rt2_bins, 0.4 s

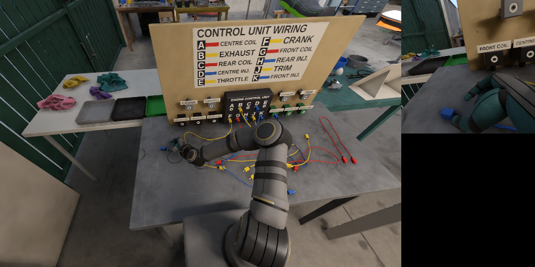R 531 233 34, 24 78 -57, 96 -29 0, 19, tips 13 18 105, 13 61 105, 5 36 62. Base. Head -8 49. Camera 17 147 707, 65 -9 -75, -14 -99 0

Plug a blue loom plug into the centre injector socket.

0 135 148 111 128 128 134 225 128 134 127 128 122 127 128 128 128 128 128 128 128 128
